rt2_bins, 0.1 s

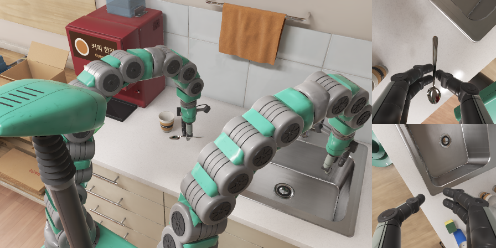R 548 -459 1170, 16 -4 -99, 96 -24 17, 32, tips 0 -25 146, 12 24 146, -12 24 146. L 552 67 1039, -1 1 -100, -75 -66 0, 2, tips 0 10 146, 12 -9 147, -12 -8 147. Camera -336 -496 1950, 65 42 -63, 55 -84 1

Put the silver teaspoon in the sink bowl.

0 128 128 128 128 128 128 191 128 128 128 128 128 128 128 128 128 134 110 128 127 128 117 255 128 128 128 128 128 128 128 128 128
